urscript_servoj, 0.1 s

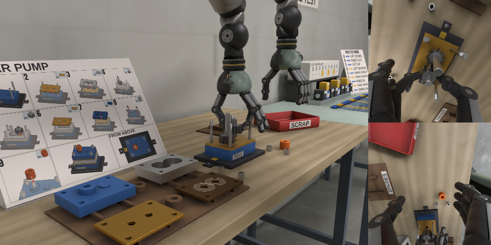R joints 91 48 -117 119 -66 -12 -22, 414 -236 142, 0 0 -100, -100 1 0, 103, tips 0 -61 145, 23 59 147, 0 59 147, -23 59 147. L joints 82 5 -114 88 -65 -5 10, 447 -13 88, -4 0 -100, 95 30 -4, 28, tips 0 23 144, 23 -78 145, 0 -23 145, -23 -81 144. Torso joints 930. Base. Camera -32 737 287, 65 -73 -21, -75 -66 -1
servoj([1.5807, 0.8425, -2.0492, 2.0732, -1.1436, -0.2163, -0.3776]) # right
rq_move(47) # right
set_thumb([0.000, -0.061, 0.145]) # right
set_index([0.023, 0.059, 0.147]) # right
set_middle([0.000, 0.059, 0.147]) # right
set_ring([-0.023, 0.059, 0.147]) # right
servoj([1.4265, 0.0940, -1.9890, 1.5317, -1.1378, -0.0910, 0.1741]) # left
rq_move(199) # left
set_thumb([0.000, 0.023, 0.144]) # left
set_index([0.023, -0.078, 0.145]) # left
set_middle([0.000, -0.023, 0.145]) # left
set_ring([-0.023, -0.081, 0.144]) # left
set_torso([0.930])
set_base([0.000, 0.000, 0.0000])

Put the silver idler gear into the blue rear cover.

rq_move(46) # right
set_thumb([0.000, -0.062, 0.145]) # right
servoj([1.4260, 0.0963, -1.9889, 1.5340, -1.1349, -0.0945, 0.1736]) # left
rq_move(228) # left
set_thumb([0.000, -0.003, 0.132]) # left
set_middle([0.000, 0.019, 0.122]) # left
set_ring([-0.023, -0.082, 0.144]) # left
set_base([0.000, 0.000, -0.0001])
